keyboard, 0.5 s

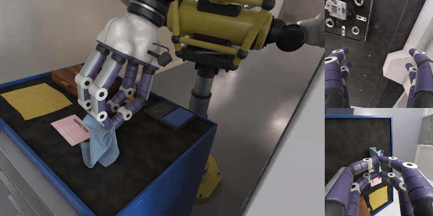R -108 311 432, -33 89 -32, -64 -46 -62, 0, tips 29 -12 232, 29 13 231, -29 13 231, -29 -13 231. L 902 283 401, 0 100 0, -91 0 41, 202, tips 29 117 235, 29 -117 234, -29 -117 234, -29 117 234. Camera 417, 6 54 84, 99 -10 0

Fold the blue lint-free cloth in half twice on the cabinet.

R> d51 f55 w50 k5 j5 ring 0 1 -1
